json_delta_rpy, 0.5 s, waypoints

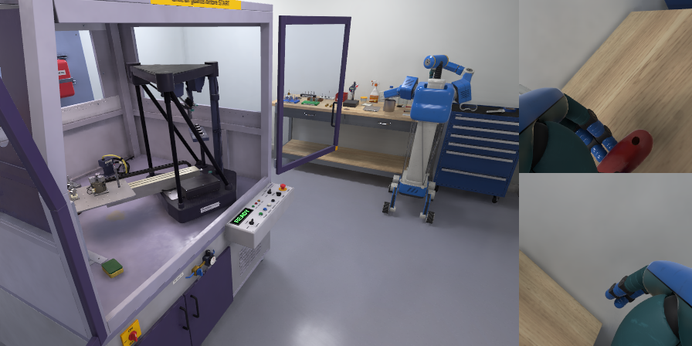R 598 48 524, 0 0 -100, 100 0 0, 96, tips 15 -12 123, 21 106 124, 4 106 125. L 565 155 227, 0 -1 -100, -99 16 0, 23, tips 15 -27 124, 21 -65 125, 5 -64 126. Base. Camera -3352 82 1075, 80 42 -43, 46 -89 -1

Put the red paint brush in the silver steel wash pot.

{"right": {"position": {"x": -0.6, "y": -0.2, "z": 0.3}, "rotation": {"roll": 0.1, "pitch": -0.1, "yaw": 0.0}}, "left": {"position": {"x": -20.8, "y": 38.0, "z": 187.8}, "rotation": {"roll": -19.2, "pitch": -0.2, "yaw": 8.5}, "grip": 0.08, "thumb": {"thumb_x": 2.7, "thumb_y": -28.1, "thumb_z": -10.4}, "index": {"index_x": -1.0, "index_y": 18.6, "index_z": -6.3}, "middle": {"middle_x": 0.1, "middle_y": 10.8, "middle_z": -4.4}}}
